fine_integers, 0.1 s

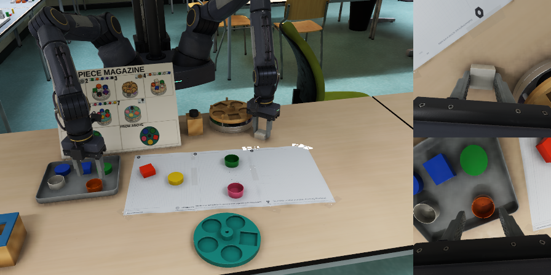R 619 -291 66, 0 0 -100, 42 91 0, 59. L 481 313 22, 0 0 -100, -75 -66 0, 40. Base. Camera 1547 -141 722, -83 19 -53, 24 97 -3
61879,-29073,6587,-6797,-30628,-44,5944,48057,31303,2155,28636,-12876,7,4048,0,0,0

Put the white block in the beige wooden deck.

61880,-29082,6577,-6798,-30628,-41,5944,48041,31216,2578,28635,-12875,8,3787,0,0,0
